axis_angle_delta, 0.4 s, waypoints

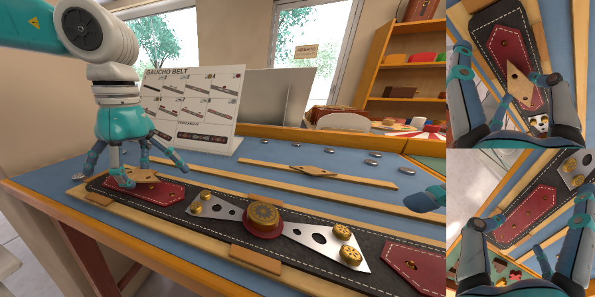R 294 -234 945, 0 0 -100, 99 -17 0, 68, tips 0 -41 123, 96 0 109, 0 41 123, -96 0 108. L 376 225 905, 0 0 -100, 97 24 0, 39, tips 0 25 123, 89 0 113, 0 -28 123, -89 0 114. Base. Camera 168 18 1058, 91 18 -38, 19 -98 0

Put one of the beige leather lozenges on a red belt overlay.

right position: 0.0 0.0 0.0; gripper: 6.8; thumb: 0.0 0.0 0.0; index: 0.0 0.0 0.0; middle: 0.0 0.0 0.0; ring: -0.1 0.0 0.0
left position: 0.1 -0.1 -0.6; rotation: 0.67 0.72 0.18 0.1; gripper: 2.4; thumb: 0.0 -0.3 0.0; index: 0.0 0.0 0.0; middle: 0.0 0.4 0.0; ring: 0.0 0.0 0.0
